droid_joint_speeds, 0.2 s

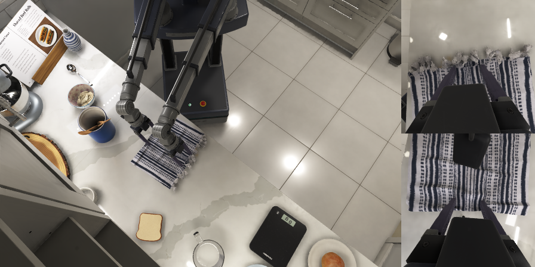R joints 15 92 93 23 -80 -68, 679 -241 16, 27 33 -91, 78 -63 0, 60. L joints -27 181 185 -24 -85 79, 796 -95 16, 26 33 -91, 78 -62 0, 60. Torso joints 652. Camera 1161 -50 1343, -34 3 -94, 9 100 0

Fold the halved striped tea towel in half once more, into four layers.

[0.00, 0.005, 0.005, -0.01, -0.04, -0.02, 0.37, 0.00, -0.002, -0.002, -0.01, 0.02, 0.00, 0.37, 0.000]
